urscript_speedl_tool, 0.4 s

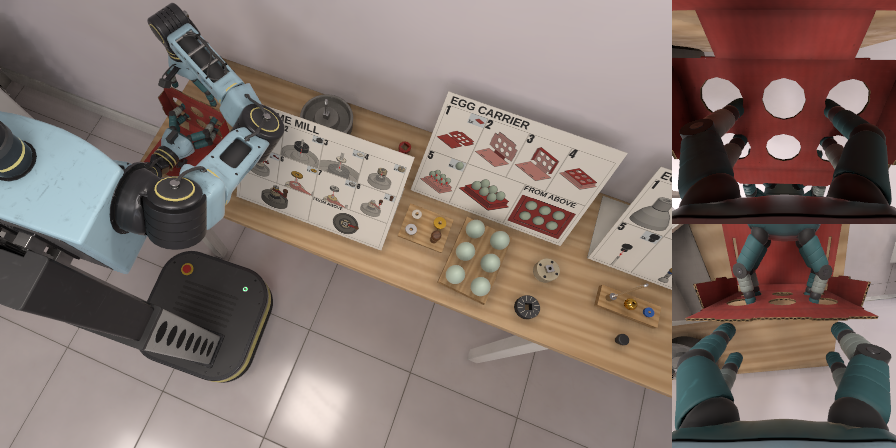R -349 1049 730, 0 100 0, -88 0 48, 100, tips 19 -58 131, 19 57 132, -19 58 131, -19 -58 131. L -363 1143 701, 50 9 86, -87 0 50, 73, tips 19 44 131, 19 -45 132, -19 -46 132, -19 45 131. Base. Camera 1235, 0 95 33, 100 0 0

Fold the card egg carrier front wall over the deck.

speedl(in_tool([0.037, 0.003, -0.008, 0.00, 0.00, 0.00]), a=5) # right
rq_move(28) # right
set_thumb([0.000, 0.000, 0.000]) # right
set_index([0.000, 0.000, 0.000]) # right
set_middle([0.000, 0.000, 0.000]) # right
set_ring([0.000, 0.000, 0.000]) # right
speedl(in_tool([0.000, 0.000, 0.000, 0.00, 0.00, 0.00]), a=5) # left
rq_move(124) # left
set_thumb([0.000, 0.000, 0.000]) # left
set_index([0.000, 0.000, 0.000]) # left
set_middle([0.000, 0.000, 0.000]) # left
set_ring([0.000, 0.000, 0.000]) # left
set_base([0.000, 0.000, 0.000])
